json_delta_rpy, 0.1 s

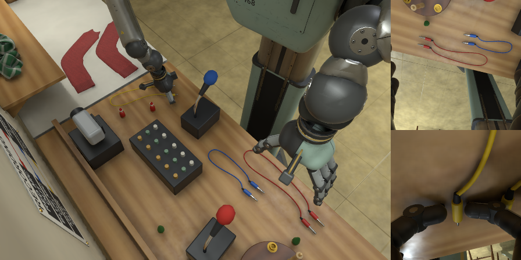R 181 -322 0, -20 12 -97, -56 -83 2, 16, tips 0 -18 128, 23 104 128, 0 16 130, -23 98 133. L 418 246 446, 0 0 -100, 0 -100 0, 126, tips 0 76 145, 23 -74 147, 0 -74 147, -23 -74 147. Base. Camera 737 265 1004, -41 -34 -85, -63 78 -1

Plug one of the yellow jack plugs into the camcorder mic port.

{"right": {"grip": 0.07, "thumb": {"thumb_x": 0.0, "thumb_y": 1.9, "thumb_z": 0.0}, "middle": {"middle_x": 0.0, "middle_y": -1.6, "middle_z": -0.1}}}
